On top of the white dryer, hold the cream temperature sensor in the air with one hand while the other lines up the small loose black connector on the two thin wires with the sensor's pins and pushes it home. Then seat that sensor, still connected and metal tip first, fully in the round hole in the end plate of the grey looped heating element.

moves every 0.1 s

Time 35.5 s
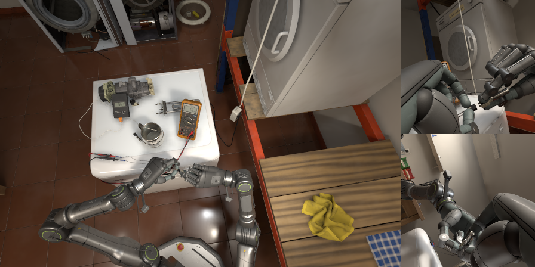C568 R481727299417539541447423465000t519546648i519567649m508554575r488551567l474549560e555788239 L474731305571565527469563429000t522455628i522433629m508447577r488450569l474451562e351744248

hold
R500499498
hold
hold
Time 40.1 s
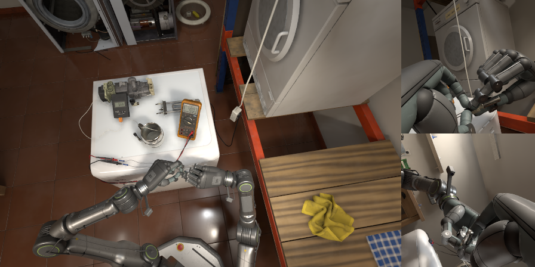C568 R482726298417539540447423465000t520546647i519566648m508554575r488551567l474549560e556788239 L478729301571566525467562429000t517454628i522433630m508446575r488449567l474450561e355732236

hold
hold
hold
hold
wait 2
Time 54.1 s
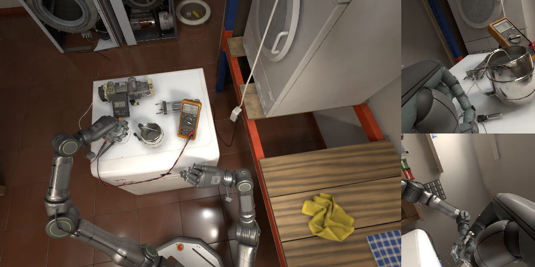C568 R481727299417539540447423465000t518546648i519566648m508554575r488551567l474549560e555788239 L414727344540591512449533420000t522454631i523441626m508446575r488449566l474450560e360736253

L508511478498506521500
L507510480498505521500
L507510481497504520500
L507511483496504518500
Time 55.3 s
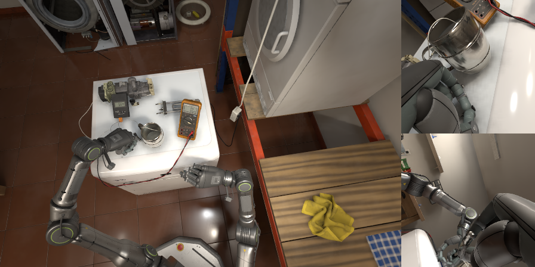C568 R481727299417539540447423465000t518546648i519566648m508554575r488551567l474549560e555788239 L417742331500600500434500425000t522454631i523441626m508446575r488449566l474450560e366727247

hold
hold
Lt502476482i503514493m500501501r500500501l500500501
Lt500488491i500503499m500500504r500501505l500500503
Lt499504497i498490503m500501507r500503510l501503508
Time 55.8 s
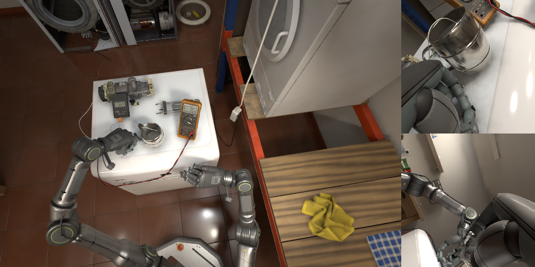C568 R481727299417539540447423465000t518546648i519566648m508554575r488551567l474549560e555788239 L417742331500600500434500425000t522454631i523440625m508447577r488450569l473451562e366727247

Lt499509497i498485504m500501507r500501507l501502505
Lt498510498i497485505r500501503l501501503
Li498490503m500500503r500500502l501500502
Lt500502500i499496501m500500503
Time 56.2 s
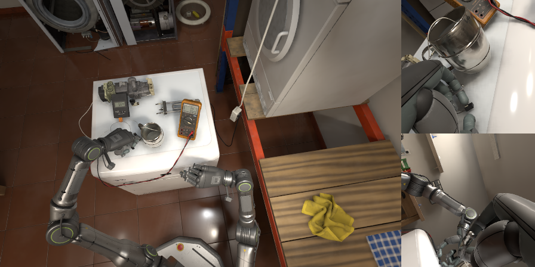C568 R481727299417539540447423465000t518546648i519566648m508554575r488551567l474549560e555788239 L417742331500600500434500425010t520463628i521424630m508448584r488452576l474453568e366727247

Lr500500502l500500502
Li500501500m499500503r500500502l500500502
Li500502500
Lm500500502
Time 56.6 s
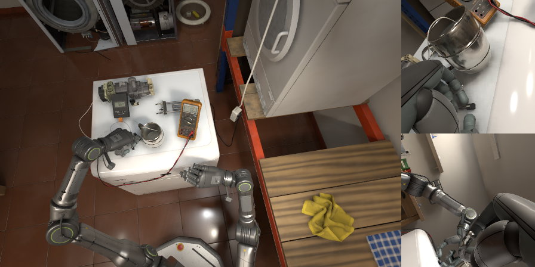C568 R481727299417539540447423465000t518546648i519566648m508554575r488551567l474549560e555788239 L417742331500600500434500425009t521463628i521425630m507448587r488452578l474453570e366728247

Lm500500502l501501501
Rt506537482
hold
hold
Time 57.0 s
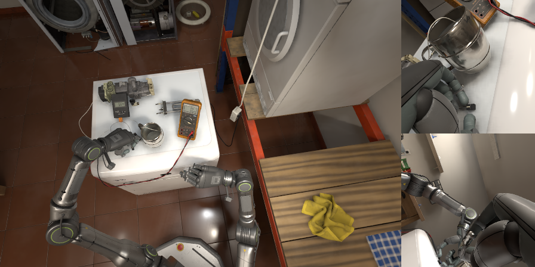C568 R481727299417539540447423465000t519546648i519566648m508554575r488551567l474549560e555788239 L417742331500600500434500425009t521463628i521425630m507448588r488452578l475454571e366727247

hold
L499499499
hold
hold
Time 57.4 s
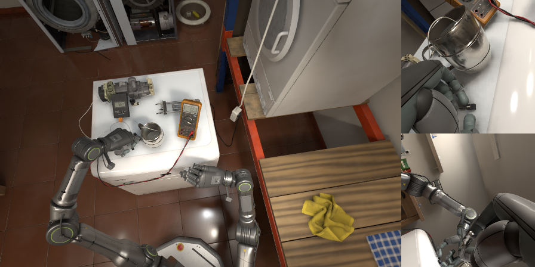C568 R481727299417539540447423465000t519546648i519566648m508554575r488551567l474549560e555788239 L417742331500600500434500425009t521463628i521425630m507448588r488452578l475454571e366728247

hold
L502498501500507500500t500499500i500501500
L503499502500515500500t500499499i501502499
L504500503501520500500t500495498i501506497m500500497r500500498l500499498
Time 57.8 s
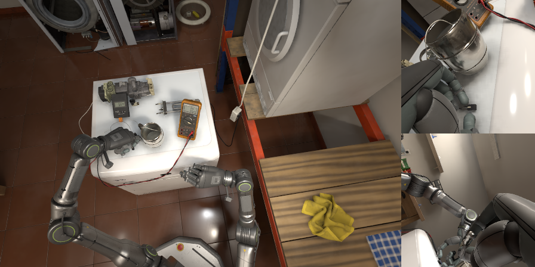C568 R481727299417539540447423465000t519546648i519566648m508554575r488551567l474549560e555788239 L417742332500600500429500430008t521462628i521426630m507448588r488452578l475454571e367727248

L503502503501520500500t500501500i500501500m500500501r500500501l500499500
L502503502500514500500t500497499i500504499m500500499r500500499l500500499
L501504500t500501501i500498501m500500502r500500501l500500501
hold
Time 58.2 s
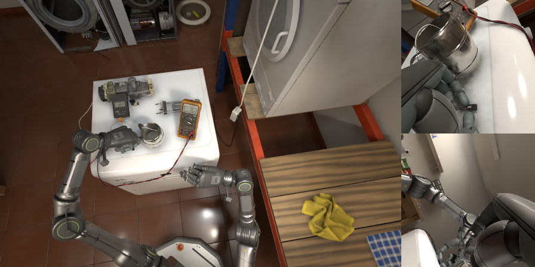C568 R481727299417539540447423465000t519546648i519566648m508554575r488551567l474549560e555788239 L418743333499600500417499444004t521460627i522428629m507448588r488452578l474453570e370726251

hold
Li499498501
Lt500501500
hold
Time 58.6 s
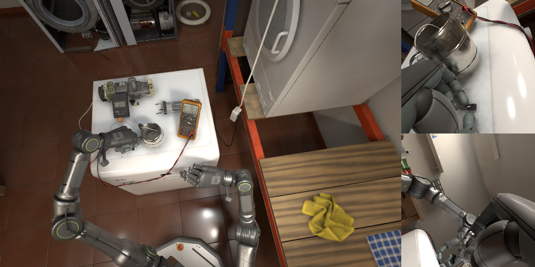C568 R481727299417539540447423465000t519546648i519566648m508554575r488551567l474549560e555788239 L418743333500600500417500444006t521461628i521427629m507448589r488452578l474453571e370726251

hold
L500497499
L500494499i499498502
L500491499
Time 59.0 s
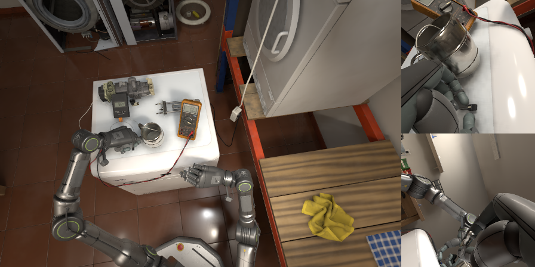C568 R481727299417539540447423465000t519546648i519566648m508554575r488551567l474549560e555788239 L418742333500600500417499444007t521462628i521426630m507448589r488452578l474453571e371726251

L500488499i500499500
Li500501499
hold
L500498498
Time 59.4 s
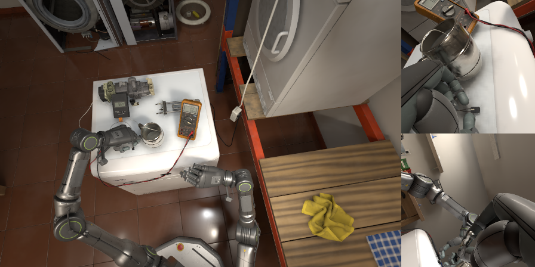C568 R481727299417539540447423465000t519546648i519566648m508554575r488551567l474549560e555788239 L418740333500600500417499444007t521462628i521426630m507448589r488452578l474453571e373724251

hold
hold
hold
hold
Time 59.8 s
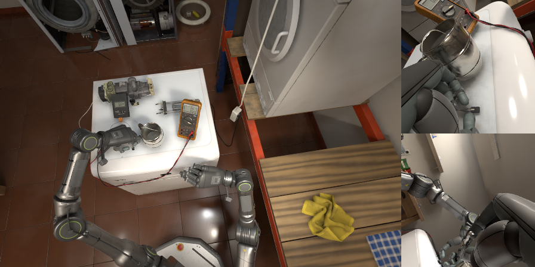C568 R481727299417539540447423465000t519546648i519566648m508554575r488551567l474549560e555788239 L418740333500600500417499444007t521462628i521426630m507448589r488452578l474453571e373724251

L500499498505505502500
L500498498510510504500
L499498497513515506500
L499498497514516507500
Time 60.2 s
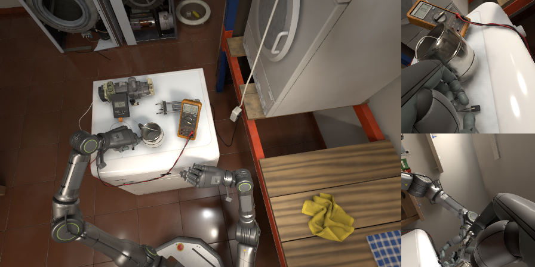C568 R481727299417539540447423465000t519546648i519566648m508554575r488551567l474549560e555788239 L418740333496600509412501453007t521462628i521426630m507448589r488452578l474453571e371725249

L499499497514517506500
L501499498513518505500
L503500499511517504500
L504500500508515503500
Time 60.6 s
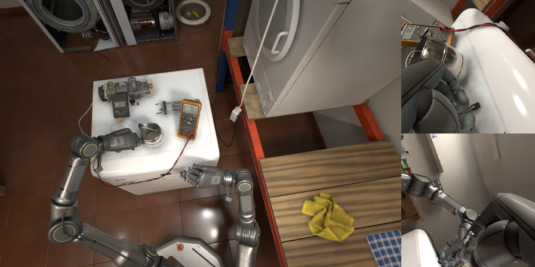C568 R481727299417539540447423465000t519546648i519566648m508554575r488551567l474549560e555788239 L418740334493596526404501473007t521462628i521426630m507448589r488452578l474453571e368726248

L504503500505511501500
L503504500502507500500
L502506499500504500500
L501505498
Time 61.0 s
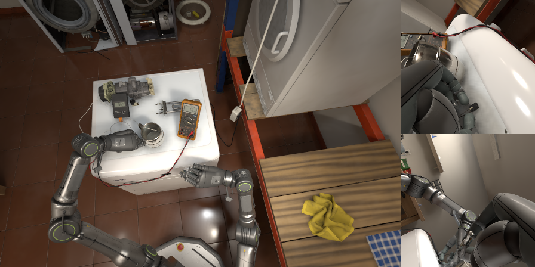C568 R481727299417539540447423465000t519546648i519566648m508554575r488551567l474549560e555788239 L419742334495595531401500483007t521462628i521426630m507448589r488452578l474453571e367728249

L501504498
L500503499
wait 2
L500499498
L500498497
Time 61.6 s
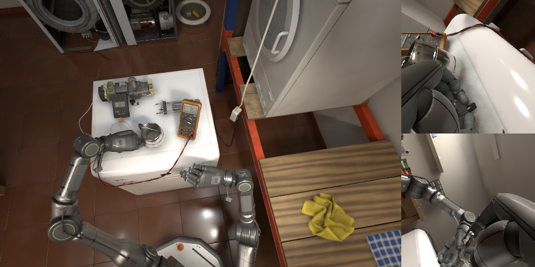C568 R481727299417539540447423465000t519546648i519566648m508554575r488551567l474549560e555788239 L419743334495595531401500484007t521462628i521427629m507448589r488452578l474453571e366729250

hold
L500499497
L500500498
hold
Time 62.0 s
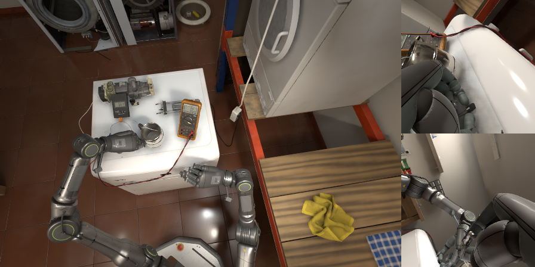C568 R481727299417539540447423465000t519546648i519566648m508554575r488551567l474549560e555788239 L419742334495595531401500484007t521462628i521427630m507448589r488452578l474453571e366729249

hold
Lt500499500i500502500
Lt500496500i501505500
hold
Lt500496500i501504500
Lt500497500i500504500
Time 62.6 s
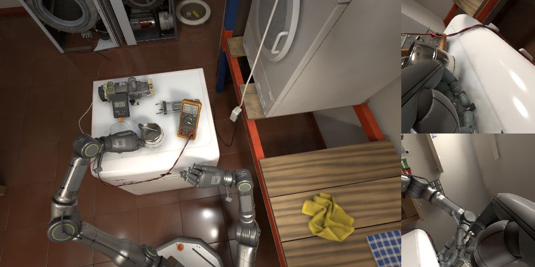C568 R481727299417539540447423465000t519546648i519566648m508554575r488551567l474549560e555788239 L419743334495595531401500484000t521458628i522432629m507448589r488452578l474453571e366729249

Li500504501
Lt500502500i500499501
Lt500499499i500501499m500500499r500500499
L500500499t500497498i500502498m500500496r500500496l501500497
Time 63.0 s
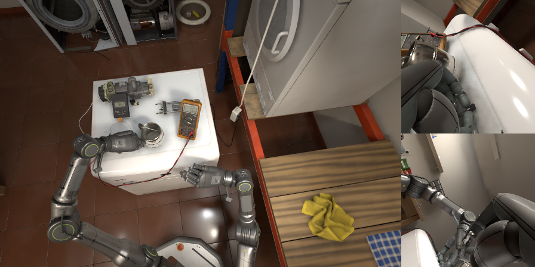C568 R481727299417539540447423465000t519546648i519566648m508554575r488551567l474549560e555788239 L419743334495595530401500484000t521458628i522433629m507448588r488452578l474453571e366729249

hold
Li500503500m500500496r500500496l501499497
Li500502500m500500496r500500497l501499497
Lt500499500i500501500m500500496r500500497
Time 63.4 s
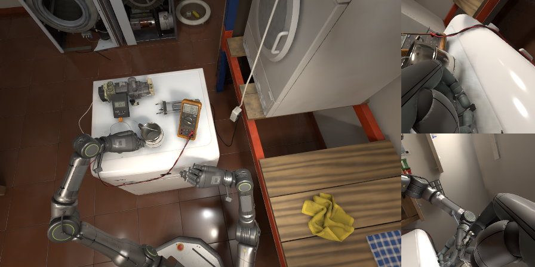C568 R481727299417539540447423465000t519546648i519566648m508554575r488551567l474549560e555788239 L419743334495595531401500484000t521457627i522434629m508448582r488452573l475452566e366729249

Lm500500497r500499498l500499498
L500498498l500500499
L500494497500500499500t500498500
L500489493500499498500
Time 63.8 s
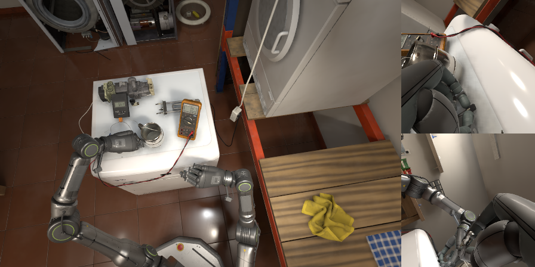C568 R481727299417539540447423465000t519546648i519566648m508554575r488551567l474549560e555788239 L419742333495595530401501483000t520457628i522433629m508448580r488451572l475452565e366729249

L503484485499497495500
L507483477498495491500
L513484473497492487500
L517486472497490484500
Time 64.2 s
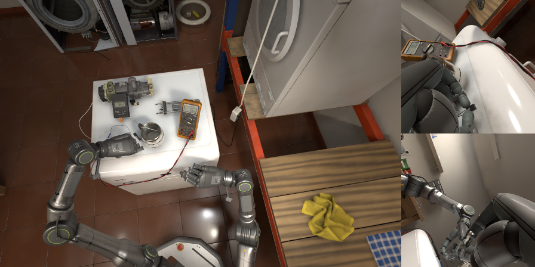C568 R481727299417539540447423465000t519546648i519566648m508554575r488551567l474549560e555788239 L422737326504596528404511476000t520457628i522433629m508448580r488451572l475452565e362731247

R500500499500501499500 L521488473496490482500
R500500499500502499500 L522489474496490482500
R500500500500502498500 L522491477496491483500t501497498i501503499
R500501500500503498500 L523492481497491485500
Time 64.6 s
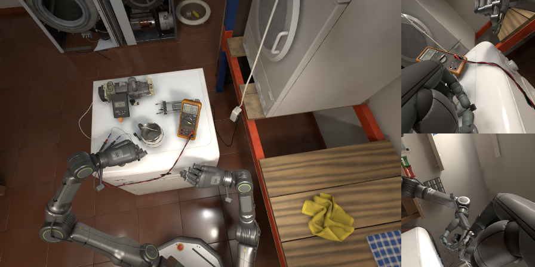C568 R481727299418540542445424466000t519546648i519566648m508554575r488551567l474549560e555788239 L430733318519595526410528465000t520457628i522433629m508448580r488451572l475452565e353741248

R499501500500503498500 L524494485497492486500m500499499r500499499l500500499
R499501500500504498500t506537481i508464480 L526495488497493487500t500496499i500503499m500499498r500499498l500499498
R499500500499503497500 L526496490497494488500m500499497
R500500500499503497500 L527497491497494488500r500499498
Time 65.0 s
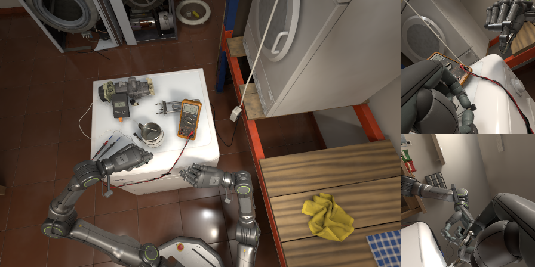C568 R481728300421543545441425469000t519546647i519566649m508554575r488551567l474549560e555788239 L440732314533591525421541455000t520456628i522434630m508447578r488450570l474451563e350747252

R500500500500503497500 L527497491498493488500t501498499m500500499r500500499
R500501500500503498500 L527497492498493488500m500501501r500500501l501500501
R499500499500503498500 L527498493498493488500m500501502r500501502l501501502
R499500499500503498500 L528501495498494488500i500502499m500501503
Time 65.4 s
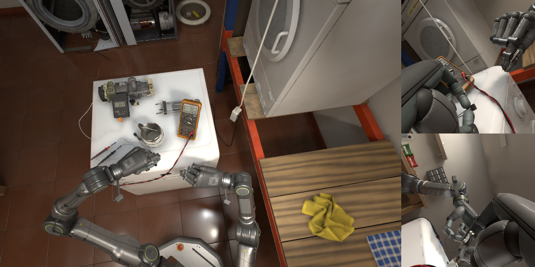C568 R481728300424545547438427471000t519546647i519567649m508554575r488551567l474549560e555788239 L450731311543586526432550447000t521457628i522434629m508448579r488450571l475452564e349749254

R499500500500503498500 L528504498498494489500
R500501500500502498500 L528507501498495490500
L527508502498495491500
L527509502498495491500
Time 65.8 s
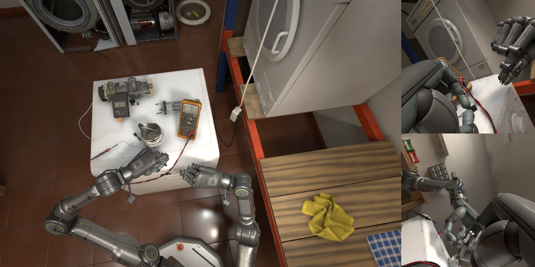C568 R481729301426547549436428473000t519546647i519567649m508554575r488551567l474549560e555788239 L460734312552581526442556441000t521456628i522434629m508448580r488451571l475452565e350749254

L527509502498494491500i501503499
L527507500499494491500t500497499
L525503496499494490500m500499499
L522499491499495490500i500502499r500500499l500500499
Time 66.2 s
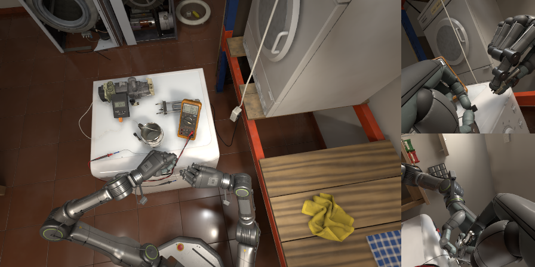C568 R481729301426547549436428473000t519546647i519567649m508554575r488551567l474549560e555787239 L470736312559576529453561436000t521456628i523435629m508448580r488451571l475452565e352743249

L516496488499496492500t500496498
L511494488499497494500t500497498
L507495492
L503497496m500500501r500500501l500500501
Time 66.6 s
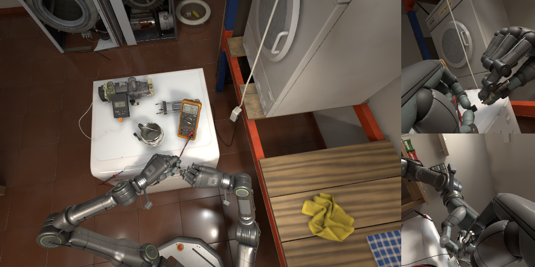C568 R481729301426547549436428473000t519546647i519567649m508554575r488551567l474549560e555787239 L474735309563572530459563434000t521457628i522435629m508447579r488451570l474452564e354737244

R500499499
hold
hold
hold
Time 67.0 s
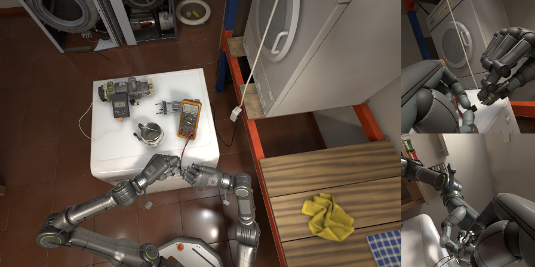C568 R481729301426547549436428473000t519546647i519567649m508554575r488551567l474549560e555787239 L474735309563572530459563434000t521457628i522435629m508447580r488451571l474452565e354737243

hold
hold
hold
hold
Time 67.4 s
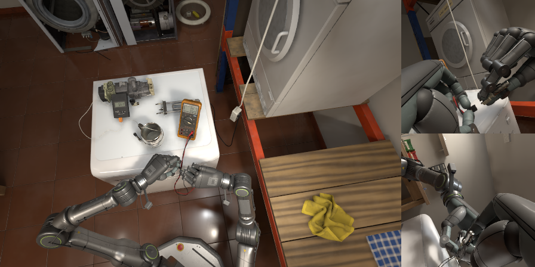C568 R481729301426547549436428473000t519546647i519567649m508554575r488551567l474549560e555787239 L474735309563572530459563434000t521457628i522435629m508447580r488451571l474452565e354737243

hold
hold
hold
hold
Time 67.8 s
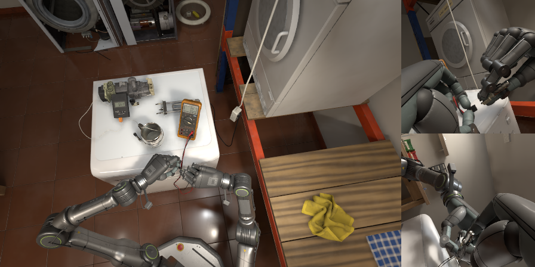C568 R481729301426547549436428473000t519546647i519567649m508554575r488551567l474549560e555787239 L474735309563572530459563434000t521457628i522435629m508447580r488451571l474452565e354737243

hold
hold
hold
hold
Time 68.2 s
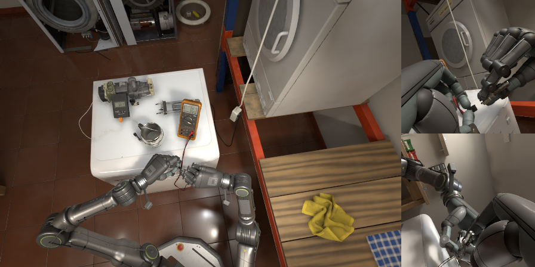C568 R481729301426547549436428473000t519546647i519567649m508554575r488551567l474549560e555787239 L474735309563572530459563434000t521457628i522435629m508447580r488451571l474452565e354737243

hold
hold
hold
hold
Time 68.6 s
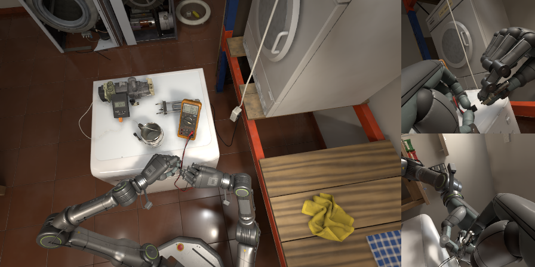C568 R481729301426547549436428473000t519546647i519567649m508554575r488551567l474549560e555787239 L474735309563572530459563434000t521457628i522435629m508447580r488451571l474452565e354737243

hold
hold
hold
hold
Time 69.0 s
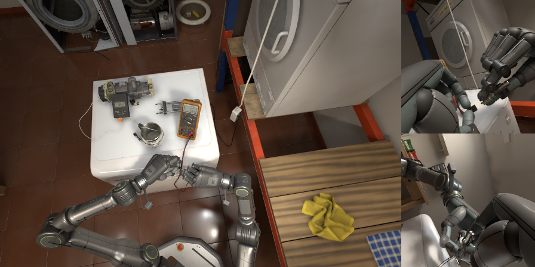C568 R481729301426547549436428473000t519546647i519567649m508554575r488551567l474549560e555787239 L474735309563572530459563434000t521457628i522435629m508447580r488451571l474452565e354737243

hold
hold
hold
hold
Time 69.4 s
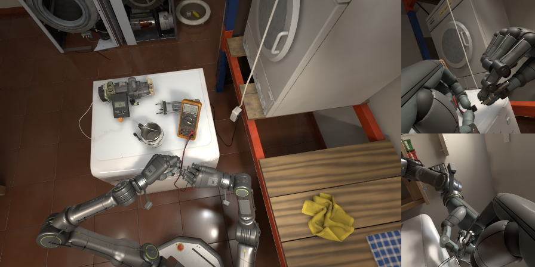C568 R481729301426547549436428473000t519546647i519567649m508554575r488551567l474549560e555787239 L474735309563572530459563434000t521457628i522435629m508447580r488451571l474452565e354737243

hold
hold
hold
R500499496503499498500 L501499497
R501499494505498496500 L501499495500501500500
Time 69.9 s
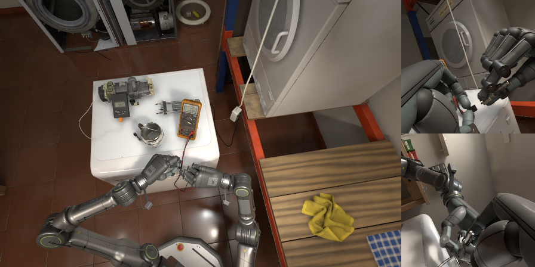C568 R481729301426547549436428472000t519546647i519567649m508554575r488551567l474549560e555787239 L474735309563572530459563434000t521457628i522435629m508447580r488451571l474452565e354737243

R501499492508497495500 L502499493500502499500
R502499491509496494500 L502499491499503499500
R502500490510495492500 L503499491499504500500
R502500489511494491500 L503498490500504500500
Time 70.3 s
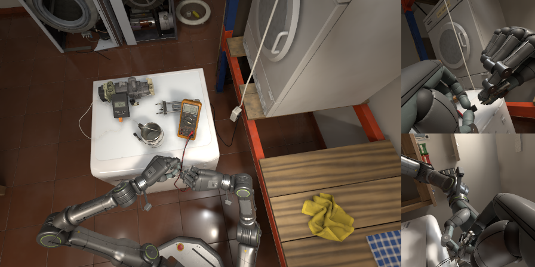C568 R481729298428547551432437462000t519546647i519567649m508554575r488551567l474549560e556785239 L475735306564572527458563435000t521457628i522435629m508447580r488451571l474452565e353738244

R502500488512494491500 L503498489500504500500i500501500m500500501
R502501488512494491500 L502499488500504500500
R502501487512494491500 L502499488500504500500
R502500487513494490500 L503499488500504500500
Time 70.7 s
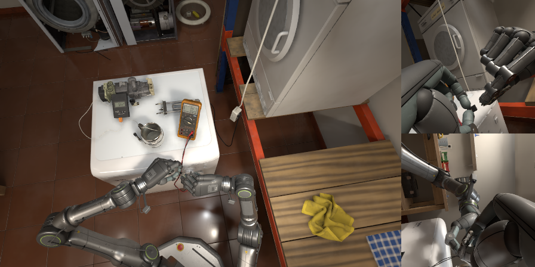C568 R482730295429547553429451449000t519546647i519567649m508554575r488551567l474549560e556781238 L476735303565572524455563437000t521456628i522434630m508448581r488451571l474452565e352739244

R502500488513494490500 L503499488500504501500
R502500488512494491500 L503499488500504501500
R502500489511494492500 L502499489500504501500
R502501490510495492500 L502499490
